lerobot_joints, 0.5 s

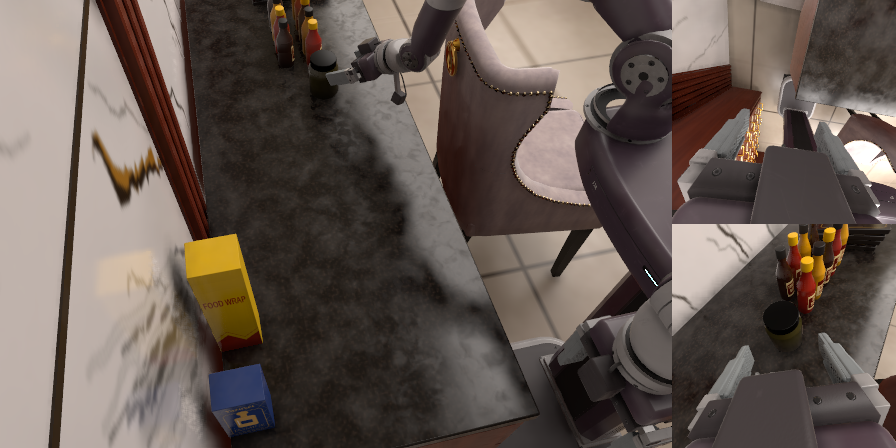R joints 56 53 39 71 -6 -38 2, 392 -659 110, 50 -64 -59, -79 -62 -1, 94. L joints 2 2 9 133 0 35 -2, 317 198 322, 0 0 -100, 0 -100 0, 94. Torso joints 900. Camera 631 308 914, -12 -56 -82, -98 22 0
{"right_j1.pos": 56.2, "right_j2.pos": 53.2, "right_j3.pos": 39.2, "right_j4.pos": 71.3, "right_j5.pos": -6.1, "right_j6.pos": -38.0, "right_j7.pos": 2.5, "right_grip.pos": 100, "left_j1.pos": 2.4, "left_j2.pos": 2.5, "left_j3.pos": 8.6, "left_j4.pos": 133.4, "left_j5.pos": 0.0, "left_j6.pos": 35.5, "left_j7.pos": -2.5, "left_grip.pos": 100, "t1.pos": 899.8}

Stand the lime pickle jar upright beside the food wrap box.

{"right_j1.pos": 55.9, "right_j2.pos": 63.9, "right_j3.pos": 33.3, "right_j4.pos": 60.5, "right_j5.pos": -6.5, "right_j6.pos": -32.0, "right_j7.pos": 3.4, "right_grip.pos": 100, "left_j1.pos": 2.4, "left_j2.pos": 2.5, "left_j3.pos": 8.6, "left_j4.pos": 133.4, "left_j5.pos": 0.0, "left_j6.pos": 35.5, "left_j7.pos": -2.4, "left_grip.pos": 100, "t1.pos": 899.8}
